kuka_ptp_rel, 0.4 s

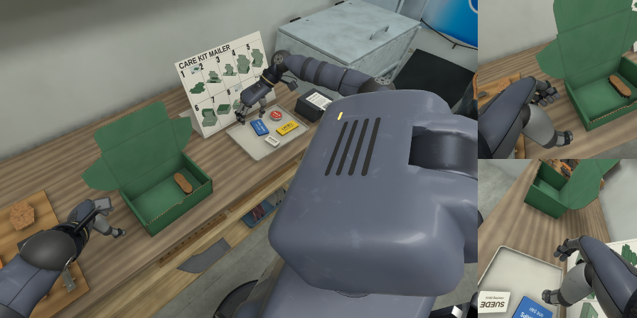R joints 84 69 -88 77 124 -71 -70, 535 -394 937, -1 1 -100, 32 95 1, 63, tips 15 8 125, 24 86 125, 7 86 126, -10 40 66, -21 39 60. L joints 113 67 -120 127 66 -41 76, 482 172 981, -4 -41 -91, -100 8 1, 62, tips 15 -8 124, 21 -85 126, 4 -85 125, -13 -86 121, -28 -88 109. Torso joints 670. Base. Camera 83 173 1578, 42 -47 -78, -72 -70 4

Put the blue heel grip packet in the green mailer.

R: PTP_REL {A1 -3.04, A2 -1.68, A3 1.78, A4 -14.24, A5 2.09, A6 -4.14, A7 -8.82}
R: GRIP(68.5)
R: SET_middle({middle_x 0.0, middle_y 1.5, middle_z 0.0})
L: PTP_REL {A1 -0.02, A2 0.08, A3 -0.02, A4 0.05, A5 -0.06, A6 0.02, A7 0.00}
L: GRIP(62.5)
